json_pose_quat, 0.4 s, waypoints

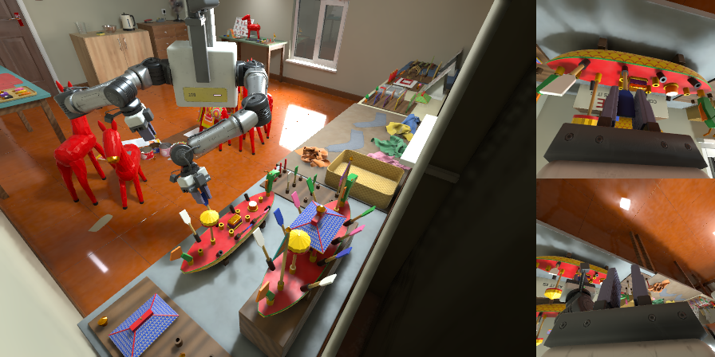R 473 -158 1080, -13 24 -96, -99 -14 10, 20. L 649 46 922, 30 37 -88, -77 64 1, 23. Base. Camera 1337 208 1552, -78 8 -62, 6 100 4
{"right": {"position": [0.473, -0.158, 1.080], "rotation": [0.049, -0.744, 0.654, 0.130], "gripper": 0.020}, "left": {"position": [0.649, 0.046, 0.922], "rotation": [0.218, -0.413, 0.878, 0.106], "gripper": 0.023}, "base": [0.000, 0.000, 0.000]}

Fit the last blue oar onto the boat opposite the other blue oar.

{"right": {"position": [0.473, -0.157, 1.080]}, "left": {"position": [0.651, 0.049, 0.914], "rotation": [0.221, -0.412, 0.877, 0.108], "gripper": 0.001}}
